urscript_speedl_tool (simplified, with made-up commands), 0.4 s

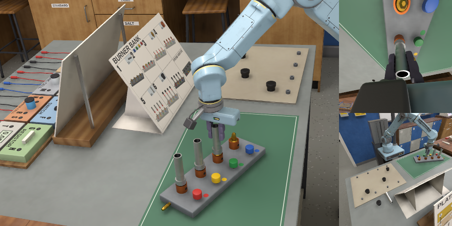R 41 746 1095, 0 100 0, 87 0 -49, 21. Base. Camera 860, -6 52 85, 99 11 0

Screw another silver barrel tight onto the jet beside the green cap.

speedl(in_tool([0.007, 0.002, 0.000, 0.00, 0.00, 0.76]), a=5)
rq_move(214)
set_base([0.000, 0.000, 0.000])
